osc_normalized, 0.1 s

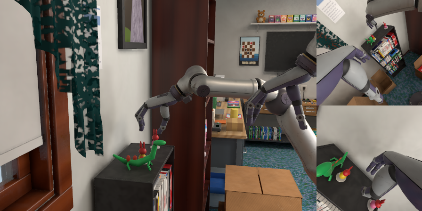R 638 -374 112, 20 -14 -97, 97 -10 22, 49, tips 16 19 136, 26 85 138, 5 84 138, -15 85 134. L 319 -34 214, 0 0 -100, -88 48 0, 106, tips 17 12 136, 28 -115 137, 6 -116 138, -18 -116 134. Camera 663 749 404, -5 -98 -18, -100 5 0

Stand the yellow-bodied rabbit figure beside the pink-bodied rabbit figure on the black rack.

[0.023, 0.090, 0.012, 0.055, -0.021, -0.011, 0.07, 0.000, 0.000, 0.000, 0.000, 0.000, 0.000, 0.000, 0.000, 0.000, 0.000, 0.000, 0.000, 0.000, 0.000, 0.000, 0.000, 0.000, 0.000, -1.00, 0.000, 0.000, 0.000, 0.000, 0.000, 0.000, 0.000, 0.000, 0.000, 0.000, 0.000, 0.000]
